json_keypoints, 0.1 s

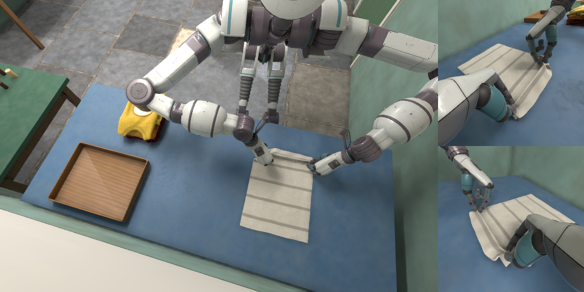R 543 22 34, -30 24 -92, 86 49 -15, 0, tips 25 48 152, 28 69 154, 9 56 78. L 559 242 31, -34 -18 -92, -75 65 15, 0, tips 22 -49 152, 25 -69 154, 9 -56 78. Base. Camera 952 -145 1053, -39 -6 -92, -11 99 -2
{"right": {"points": [579.1, -7.0, 144.4, 534.9, 17.3, 35.1, 552.1, 27.1, 32.1], "thumb": [25.4, 47.6, 152.3], "index": [27.9, 69.0, 153.8], "middle": [9.0, 55.9, 78.2]}, "left": {"points": [600.0, 263.1, 141.4, 552.0, 248.3, 32.0, 566.9, 235.3, 29.0], "thumb": [22.5, -48.9, 151.8], "index": [24.7, -69.0, 154.1], "middle": [9.1, -56.0, 78.3]}, "base": [0.0, 0.0, 0.000]}

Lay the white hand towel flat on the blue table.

{"right": {"points": [578.2, -6.3, 143.9, 535.0, 17.2, 33.9, 552.2, 27.0, 31.1], "thumb": [24.3, 67.3, 144.9], "index": [28.8, 48.8, 144.9], "middle": [8.9, 56.0, 78.2]}, "left": {"points": [599.2, 263.0, 141.7, 552.1, 248.3, 31.9, 567.1, 235.3, 29.0], "thumb": [24.3, -68.3, 144.2], "index": [28.2, -47.7, 145.0], "middle": [9.1, -56.1, 78.2]}, "base": [0.1, 0.0, 0.000]}
